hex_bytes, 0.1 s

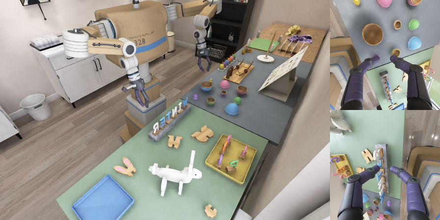R -125 591 712, 24 94 -24, -64 34 69, 23, tips 0 -20 146, 0 19 147. L 267 590 1083, 23 94 -25, 64 -34 -69, 23, tips 0 20 146, 0 -20 147. Base. Camera 1547, -2 66 75, 100 2 0

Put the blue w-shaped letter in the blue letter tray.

7FA7FE800800800800D0B800800800800800800807801803800800800D1880080080080080080088F7B1867
